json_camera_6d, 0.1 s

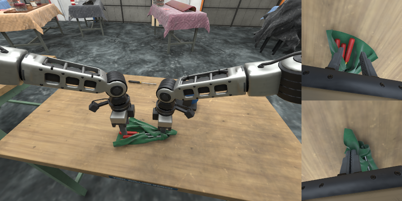R 52 122 537, 0 73 68, -10 68 -73, 2. L -102 106 513, 1 74 67, 3 -67 74, 42. Base. Camera 1320, 0 -73 -68
{"right": {"position": [0.052, 0.122, 0.537], "rotation": [0.995, 0.067, -0.069, -0.096, 0.677, -0.730], "gripper": 0.002}, "left": {"position": [-0.102, 0.106, 0.513], "rotation": [-1.000, -0.014, 0.023, 0.026, -0.675, 0.738], "gripper": 0.042}, "base": [0.000, 0.000, 0.000]}

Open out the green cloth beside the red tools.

{"right": {"position": [0.053, 0.124, 0.539], "rotation": [0.995, 0.066, -0.069, -0.096, 0.676, -0.731], "gripper": 0.000}, "left": {"position": [-0.102, 0.111, 0.519], "rotation": [-1.000, -0.002, 0.010, 0.009, -0.675, 0.737], "gripper": 0.045}, "base": [0.000, 0.000, 0.000]}
